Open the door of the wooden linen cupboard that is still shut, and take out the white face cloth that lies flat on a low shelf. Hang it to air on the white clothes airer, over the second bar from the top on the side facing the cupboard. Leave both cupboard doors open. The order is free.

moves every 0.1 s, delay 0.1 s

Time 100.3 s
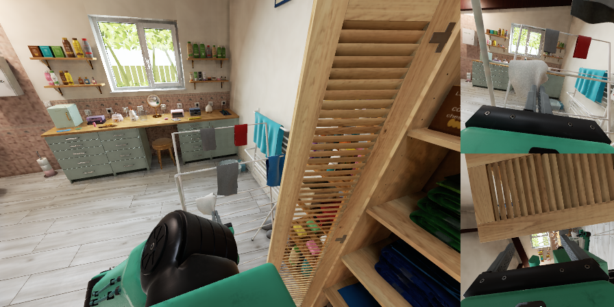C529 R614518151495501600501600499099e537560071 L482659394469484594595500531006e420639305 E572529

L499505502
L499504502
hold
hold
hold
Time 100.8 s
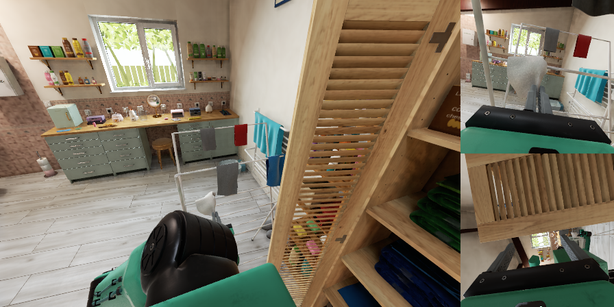C529 R614518151495501600501600499099e537560071 L482661394469483594595500531006e420639306 E572529

L499500500500500500505
hold
hold
hold
L499500501500500500509
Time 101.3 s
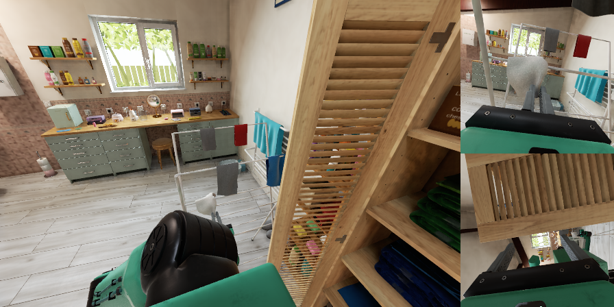C529 R614518151495501600501600499099e537560071 L482661394469483594595500531011e420639306 E572529

hold
L499500501500500500511
hold
L499501500500500500513
hold
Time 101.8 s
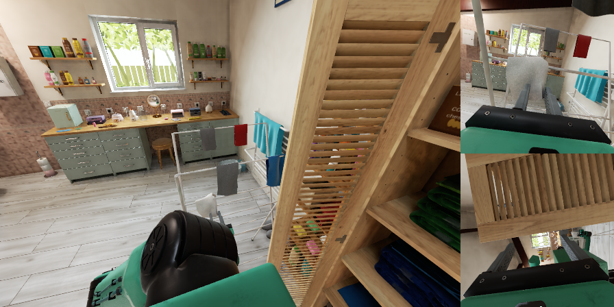C529 R614518151495501600501600499099e537560071 L482661394469483594595500531031e420639306 E572529

L499500501500500500517
hold
hold
hold
hold
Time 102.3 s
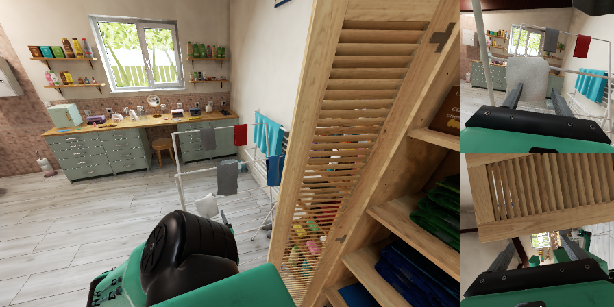C529 R614518151495501600501600499099e537560071 L482661394469483594595500531061e420639306 E572529

hold
hold
hold
hold
hold
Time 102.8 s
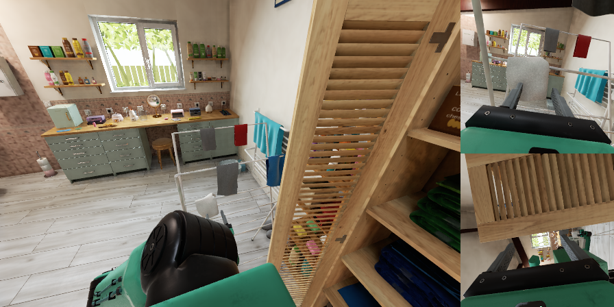C529 R614518151495501600501600499099e537560071 L482661394469483594595500531061e420639306 E572529

hold
hold
hold
hold
L501501497499500499504
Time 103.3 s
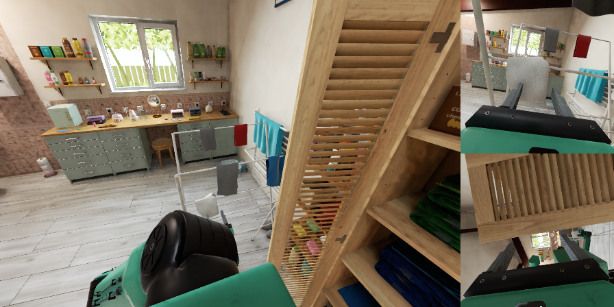C529 R614518151495501600501600499099e537560071 L482661394469483594595500531061e420639306 E572529

L502501493
L503501489
L504502486499501500506
L505503483498501499500e499500493
L507502480498501499507
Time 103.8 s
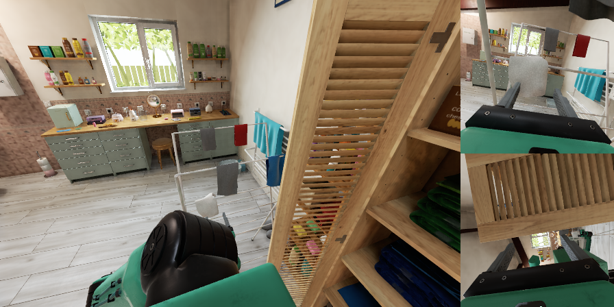C529 R614518151495501600501600499099e537560071 L484662389470485594595500531071e420640302 E572529

L508501478498502499500
L507501477497502499509
L507501478497502499500
L508501479497503499511
L509501479497503499500e498499492
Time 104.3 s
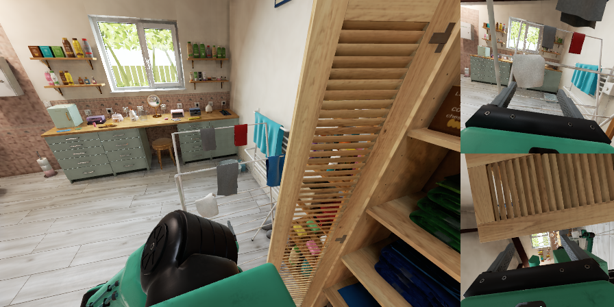C529 R614518151495501600501600499099e537560071 L488663378472489595596499528087e420640297 E572529

L509501479497503499508e498499493
L508501482497503499500
L507501485497503499504
L505501489497502500500
L503501493498501500500
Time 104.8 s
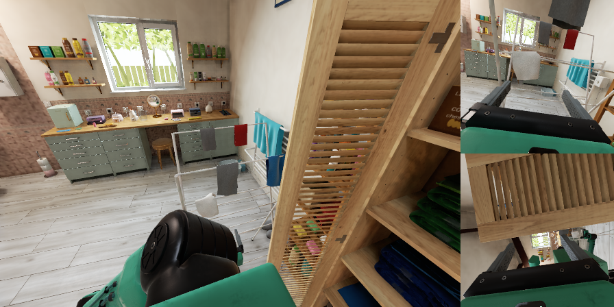C529 R614518151495501600501600499099e537560071 L493663367478496597598499522110e418640292 E572529

L501500497
hold
hold
hold
hold
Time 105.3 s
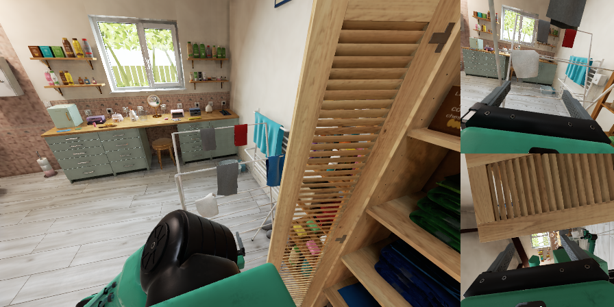C529 R613518151495501600501600499099e537560071 L494663365478497598598500522110e419640291 E572529

hold
hold
hold
hold
hold
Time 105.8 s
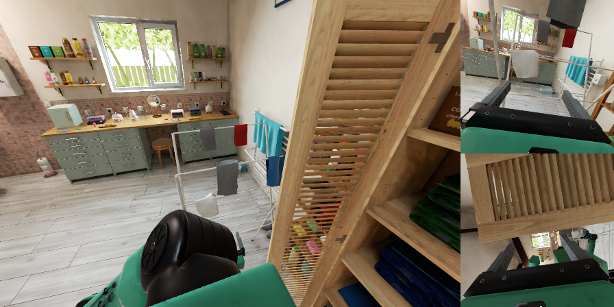C529 R613518151495501600501600499099e537560071 L494663365478497598598500522110e419640291 E572529

hold
hold
hold
hold
hold
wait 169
done
